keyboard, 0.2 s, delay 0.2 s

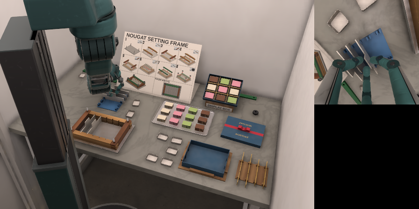R -229 955 1277, 0 100 0, -99 0 -16, 20, tips 0 -19 152, 16 9 152, -16 9 152. Base. Camera 1012, 0 63 78, 100 0 0

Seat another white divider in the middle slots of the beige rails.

> f1
